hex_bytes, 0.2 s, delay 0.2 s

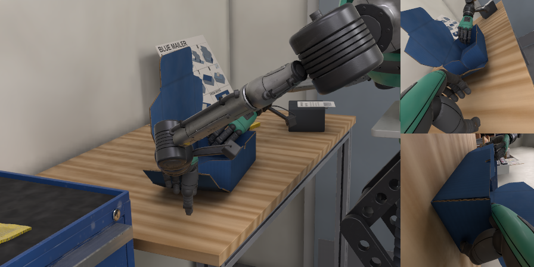R 38 457 1511, -65 75 12, -30 -12 -95, 6, tips 13 37 122, 21 57 124, 4 58 125, -13 59 122, -28 61 109. L -35 429 1082, 2 96 27, -5 27 -96, 45, tips 16 -17 124, 21 -77 125, 4 -77 125, -13 -77 122, -28 -80 109. Base. Camera 484, -1 26 96, 100 3 0

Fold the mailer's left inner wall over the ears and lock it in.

800800800800800800FFF80080080080080080080080080080080080080080080082D6DF78A89F7FF81C876800800800800800800800800800800800800800800800800800800
